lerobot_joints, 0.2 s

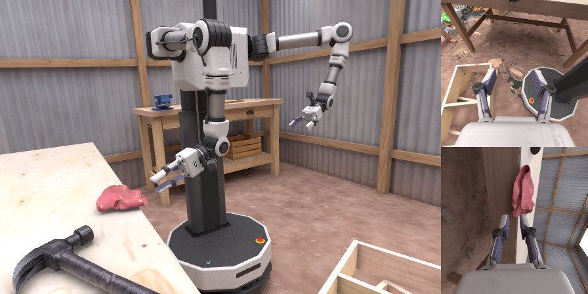R joints 89 -4 97 81 73 98, 472 -422 794, 18 -93 -31, 6 -31 95, 21. L joints 105 51 119 58 -43 -11, 340 253 852, 15 -89 -43, -99 -17 0, 70. Torso joints 702. Camera 1146 -615 1035, -84 49 -22, 51 86 -6
{"right_j1.pos": 88.8, "right_j2.pos": -4.1, "right_j3.pos": 96.7, "right_j4.pos": 80.7, "right_j5.pos": 72.8, "right_j6.pos": 98.1, "right_grip.pos": 22, "left_j1.pos": 105.2, "left_j2.pos": 51.2, "left_j3.pos": 119.3, "left_j4.pos": 58.4, "left_j5.pos": -43.4, "left_j6.pos": -11.3, "left_grip.pos": 73, "t1.pos": 702.4}

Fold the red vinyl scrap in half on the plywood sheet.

{"right_j1.pos": 84.9, "right_j2.pos": -4.7, "right_j3.pos": 92.2, "right_j4.pos": 81.8, "right_j5.pos": 78.8, "right_j6.pos": 97.3, "right_grip.pos": 22, "left_j1.pos": 105.2, "left_j2.pos": 51.2, "left_j3.pos": 119.3, "left_j4.pos": 58.4, "left_j5.pos": -43.4, "left_j6.pos": -11.3, "left_grip.pos": 73, "t1.pos": 702.3}
